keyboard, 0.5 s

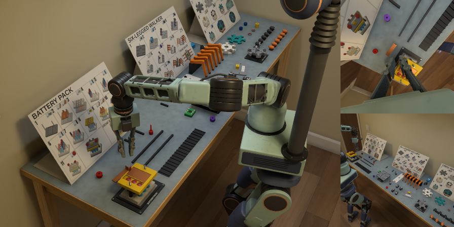R -148 1038 1121, 0 100 -1, 96 0 27, 16. Base. Camera 1173, 0 61 79, 100 -1 0

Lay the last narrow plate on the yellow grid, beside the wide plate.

> a5 f27 w20 q21
